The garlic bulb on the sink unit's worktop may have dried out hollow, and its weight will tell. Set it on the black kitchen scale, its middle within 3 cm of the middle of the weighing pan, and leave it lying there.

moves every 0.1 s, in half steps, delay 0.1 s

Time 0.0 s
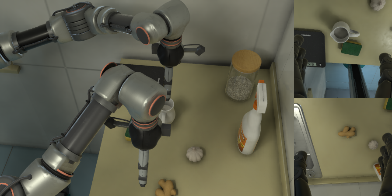C552 R495701363500600500512500599126t500425645i523574647m500574647r477574647e428679323 L513711435499600500488500401126t500576645i523426647m500426647r477426647e444688475

hold
B500496500
B500485500
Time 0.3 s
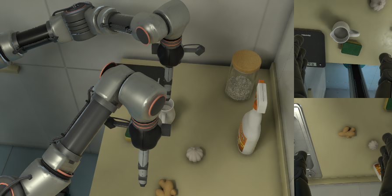C552 R495701363500600500512500599126t500425645i523574647m500574647r477574647e428679323 L513711435499600500488500401126t500576645i523426647m500426647r477426647e444688475

B500470500
B500457500
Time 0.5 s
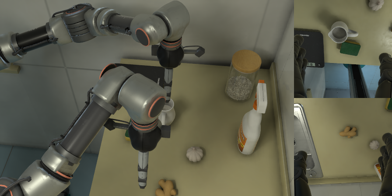C552 R495701361500600499512501599126t500425645i523574647m500574647r477574647e427679321 L512712433499600499488499401126t500576645i523426647m500426647r477426647e444688472

B500448500
B500443500
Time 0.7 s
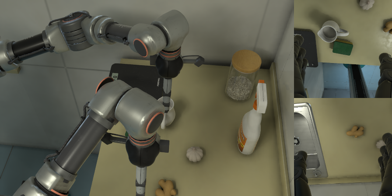C552 R493701349500600500512500599126t500425645i523574647m500574647r477574647e426679312 L511712421499600500488499401126t500576645i523426647m500426647r477426647e443688463

B500443500
B499447500
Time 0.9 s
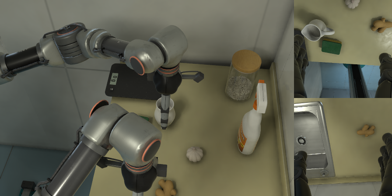C552 R491701335500600500512500599126t500425645i523574647m500574647r477574647e425679299 L509711407500600500488500401126t500576645i523426647m500426647r477426647e441688450

B499454500
B501465500
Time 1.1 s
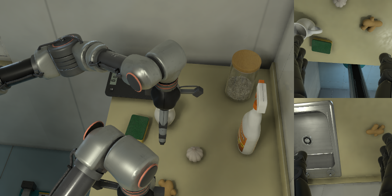C552 R490701324500600500512500599126t500425645i523574647m500574647r477574647e423679287 L507711396499600500488500401126t500576645i523426647m500426647r477426647e439688438

B501478500
hold
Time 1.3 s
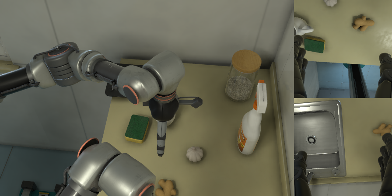C552 R489701316500600501512499599126t500425645i523574647m500574647r477574647e422679278 L507711388500600500488500401126t500576645i523426647m500426647r477426647e439688429

hold
hold
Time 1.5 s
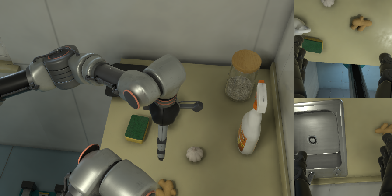C552 R489702315500600501512500599126t500425645i523574647m500574647r477574647e422679275 L507711387499600500488500401126t500576645i523426647m500426647r477426647e438688427

hold
hold
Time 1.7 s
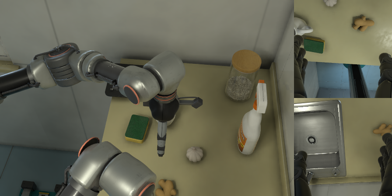C552 R489701317500600500512500599126t500425645i523574647m500574647r477574647e422679276 L507711389500600500488500401126t500576645i523426647m500426647r477426647e438688427

hold
hold
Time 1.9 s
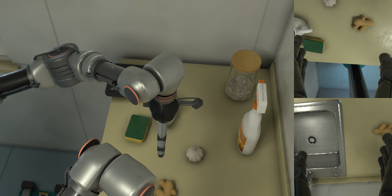C552 R489701316500600500512500599126t500425645i523574647m500574647r477574647e422679276 L507711388500600500488500401126t500576645i523426647m500426647r477426647e438688428

hold
hold
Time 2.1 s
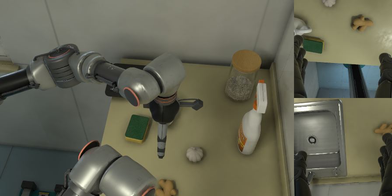C552 R489701316500600500512500599126t500425645i523574647m500574647r477574647e422679276 L507711388499600500488500401126t500576645i523426647m500426647r477426647e438688427

hold
L508508504500500497500t500497500i500503500m500503500r500503500e498496507
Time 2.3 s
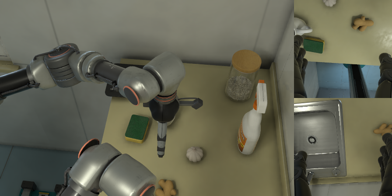C552 R489701316500600500512500599126t500425645i523574647m500574647r477574647e422679276 L507711388500600500488500401126t500576645i523426647m500426647r477426647e438688427

L516520511499500496500t500496502i500502501m500502501r500502501e495494514
L522528519498500494500t500487504i500507502m500507502r500507502e494496519
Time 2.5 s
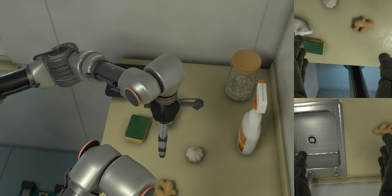C552 R489701316500600500512500599126t500425645i523574647m500574647r477574647e422679276 L508713389501600500488500401126t500574645i523428647m500428647r477428647e438688428

L528536524498500491500t500496500i500504500m500504500r500504500e495502524
L532542526499500488500
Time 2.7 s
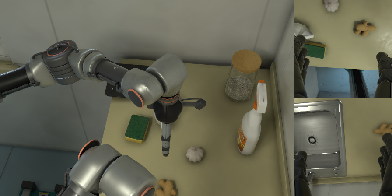C552 R489701316500600500512500599126t500425645i523574647m500574647r477574647e422679276 L511716391503600499488500401120t500569647i523431648m500431648r477431648e437687430

L535548526499500488500t500499498i500503499m500503499r500503499
L535554526499500488500t500494498
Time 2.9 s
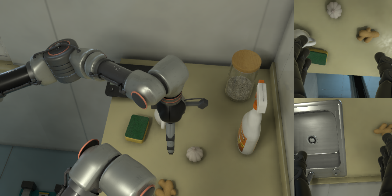C552 R489701316500600500512500599126t500425645i523574647m500574647r477574647e422679276 L514721394507600499488500401118t500568646i523433647m500433647r477433647e437689432

L535556524499500488500t500496499i500505499m500505499r500505499
L532558523498500487500t500493499
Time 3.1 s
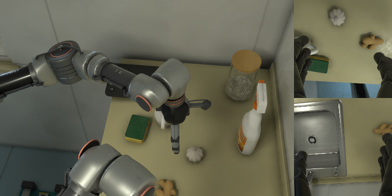C552 R489701316500600500512500599126t500425645i523574647m500574647r477574647e422679276 L519727397512599499488500401112t500564646i523435647m500435647r477435647e437693434

L529558518498500487500t500497500i500504500m500504500r500504500e496530525
L525554514499500488500t500499500i500505500m500505500r500505500
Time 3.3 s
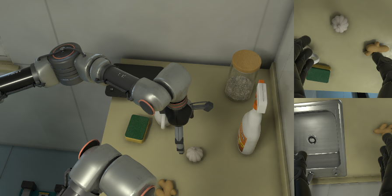C552 R489701316500600500512500599126t500425645i523574647m500574647r477574647e422679276 L522734399516599498488500401105t500561645i523438647m500438647r477438647e437697437

L520548507498500491500t500499500i500505500m500505500r500505500
L514540502498500491500i500504500m500504500r500504500
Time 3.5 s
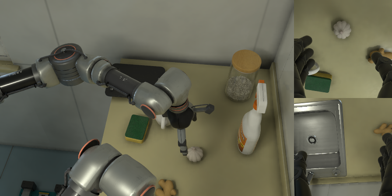C552 R489701316500600500512500599126t500425645i523574647m500574647r477574647e422679276 L525740401520598497488500401102t500561645i523441647m500441647r477441647e437700438

L508532501t500497500
L504518502t500499500i500502500m500502500r500502500
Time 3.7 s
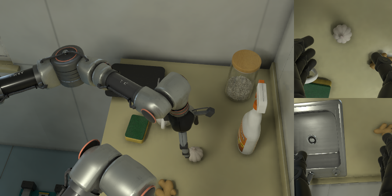C552 R489701316500600500512500599126t500425645i523574647m500574647r477574647e422679276 L526744401522597497488500401099t500560645i523443647m500443647r477443647e437702440

L501504502499500498500t500493501i500505501m500505501r500505501
Lt500499500i500501500m500501500r500501500
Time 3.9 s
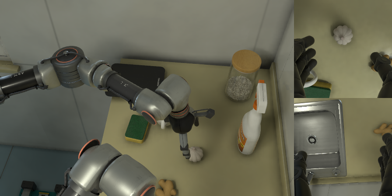C552 R489701316500600500512500599126t500425645i523574647m500574647r477574647e422679276 L527746401523597497488500401097t500559645i523444647m500444647r477444647e437704440

L500500500i500499500m500499500r500499500
L502502499t500500499i500499499m500499499r500499499
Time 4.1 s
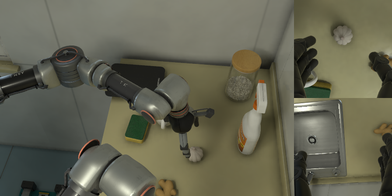C552 R489701316500600500512500599126t500425645i523574647m500574647r477574647e422679276 L527745401523597497488499401093t500557646i523446647m500446647r477446647e437704441

L504512499t500498500i500501500m500501500r500501500
L506522501t500498500
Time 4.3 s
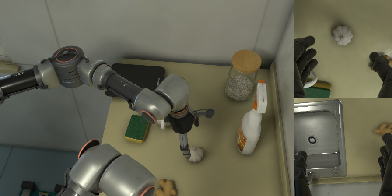C552 R489701316500600500512500599126t500425645i523574647m500574647r477574647e422679276 L527746401523597497488499401094t500557645i523445647m500445647r477445647e437704440

L510534500t500497500i500502500m500502500r500502500
L512544499t500493500i500504500m500504500r500504500
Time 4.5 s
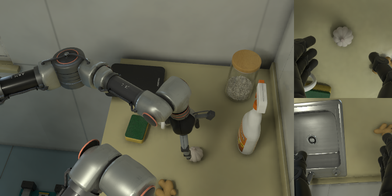C552 R489701316500600500512500599126t500425645i523574647m500574647r477574647e422679276 L528749401523597497488499401092t500556645i523446647m500446647r477446647e437705440

L513548500t500500499i500501500m500501500r500501500
L514550499t500495500i500503500m500503500r500503500e504516489
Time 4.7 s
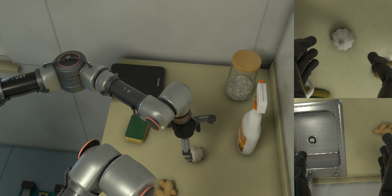C552 R489701316500600500512500599126t500425645i523574647m500574647r477574647e422679276 L529754401523597497488499401087t500553645i523448647m500448647r477448647e437708439

L514550499t500501500i500501500m500501500r500501500
L514544499t500498500i500502500m500502500r500502500
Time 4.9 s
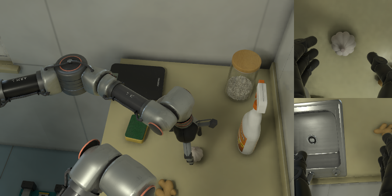C552 R489701316500600500512500599126t500425645i523574647m500574647r477574647e422679276 L531760401523597496488499401086t500552645i523449647m500449647r477449647e438710437

L510536500t500501500i500499500m500499500r500499500
L507526500i500499500m500499500r500499500
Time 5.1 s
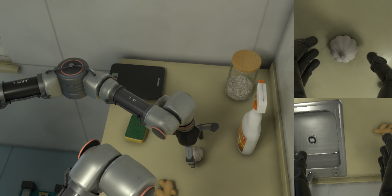C552 R489701316500600500512500599126t500425645i523574647m500574647r477574647e422679276 L532765401523597496488499401085t500552645i523449647m500449647r477449647e439712435

L504514499i500499500m500499500r500499500
hold
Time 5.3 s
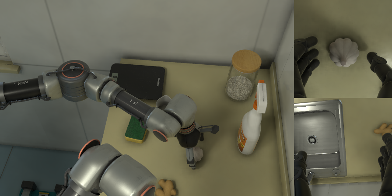C552 R489701316500600500512500599126t500425645i523574647m500574647r477574647e422679276 L533767401523597496488499401086t500553645i523449647m500449647r477449647e439713434

hold
hold
Lt500495500i500505500m500505500r500505500
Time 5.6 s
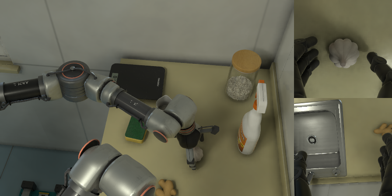C552 R489701316500600500512500599126t500425645i523574647m500574647r477574647e422679276 L533767401523597497488499401086t500553645i523449647m500449647r477449647e439714434

hold
Li500505500m500505500r500505500
Li500505500m500505500r500505500
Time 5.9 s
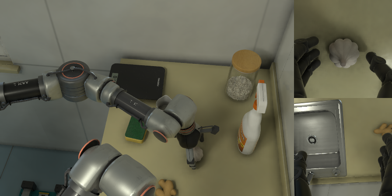C552 R489701316500600500512500599126t500425645i523574647m500574647r477574647e422679276 L533767401523597497488499401080t500550645i523452647m500452647r477452647e439714434

Lt500498500i500505500m500505500r500505500
Lt500498500i500505500m500505500r500505500
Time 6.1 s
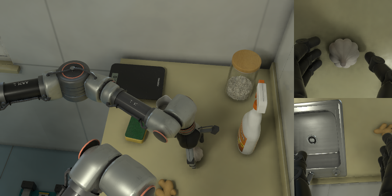C552 R489701316500600500512500599126t500425645i523574647m500574647r477574647e422679276 L533767401523597497488499401077t500549645i523454647m500454647r477454647e439714434

Lt500497500i500505500m500505500r500505500
Lt500496500i500505500m500505500r500505500
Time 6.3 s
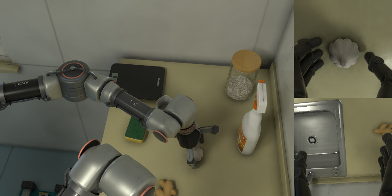C552 R489701316500600500512500599126t500425645i523574647m500574647r477574647e422679276 L533767401523597497488499401073t500548645i523457647m500457647r477457647e439714434

Li500505500m500505500r500505500
Lt500496500i500505500m500505500r500505500
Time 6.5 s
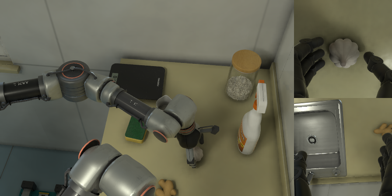C552 R489701316500600500512500599126t500425645i523574647m500574647r477574647e422679276 L533767401523597497488499401068t500546645i523460647m500460647r477460647e439714434

Lt500495500i500505500m500505500r500505500
Li500505500m500505500r500505500
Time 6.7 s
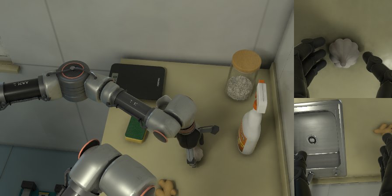C552 R489701316500600500512500599126t500425645i523574647m500574647r477574647e422679276 L533767401523597497488499401063t500544645i523463647m500463647r477463647e439714434

Lt500495500i500505500m500505500r500505500
Lt500495500i500505500m500505500r500505500
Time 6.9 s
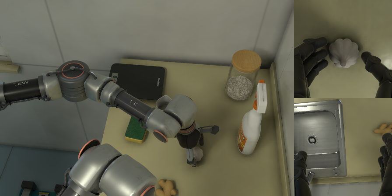C552 R489701316500600500512500599126t500425645i523574647m500574647r477574647e422679276 L533767401523597497488499401058t500542645i523466647m500466647r477466647e439714434

Lt500495500i500505500m500505500r500505500
Lt500495500i500505500m500505500r500505500
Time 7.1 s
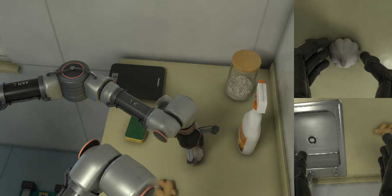C552 R489701316500600500512500599126t500425645i523574647m500574647r477574647e422679276 L533767401523597497488499401053t500539645i523469647m500469647r477469647e439714434

Lt500500499i500505500m500500499r500505500
Li500505500r500505500
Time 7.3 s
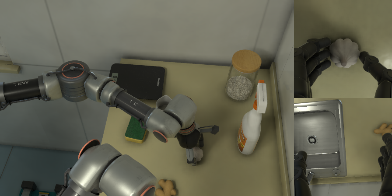C552 R489701316500600500512500599126t500425645i523574647m500574647r477574647e422679276 L533767401523597497488499401050t500538645i523472647m500470647r477472647e439714434

Li500505500r500505500
Li500505500r500505500
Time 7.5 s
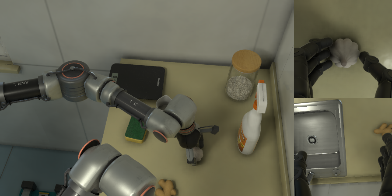C552 R489701316500600500512500599126t500425645i523574647m500574647r477574647e422679276 L533767401523597497488499401051t500538645i523475647m500469646r477475647e439714434

Li500505500m500499501r500505500
Li500505500r500505500
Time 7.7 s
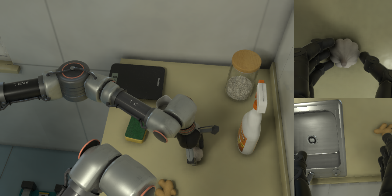C552 R489701316500600500512500599126t500425645i523574647m500574647r477574647e422679276 L533767401523597497488499401052t500538644i523477647m500469646r477478647e439714434

Li500500499r500505500
Li500499500r500505500
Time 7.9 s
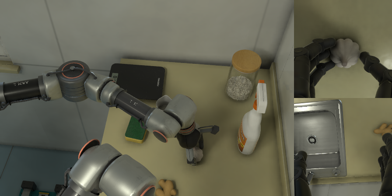C552 R489701316500600500512500599126t500425645i523574647m500574647r477574647e422679276 L533767401523597497488499401053t500539644i523479647m500468647r477480647e439714434

Lt500497500i500502499m500502499r500501499
Lt500494500i500504499m500503499r500502499
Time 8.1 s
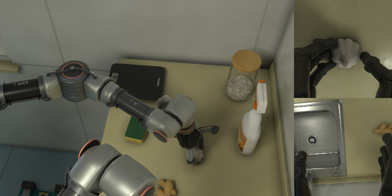C552 R489701316500600500512500599126t500425645i523574647m500574647r477574647e422679276 L533767401523597497488499401054t500539644i523479646m500468647r477482647e439714434

Lt500490499i500506499m500505499r500503498
Lr500504499
L500494500t500491499i500506499r500505499
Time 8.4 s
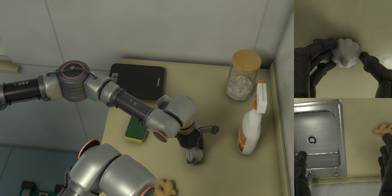C552 R489701316500600500512500599126t500425645i523574647m500574647r477574647e422679276 L533767401523597497488499401049t500538645i523480646m500470646r477481647e439714434

L500482500m500503500
L502470499t500491499m500504500r500507498
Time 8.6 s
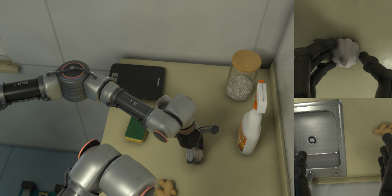C552 R489701316500600500512500599126t500425645i523574647m500574647r477574647e422679276 L533767401523597497488499401048t500537645i523481646m500471646r477481647e439713434

L500460500i500504499m500504500r500507498
L498452501t500495500i500504500m500504500
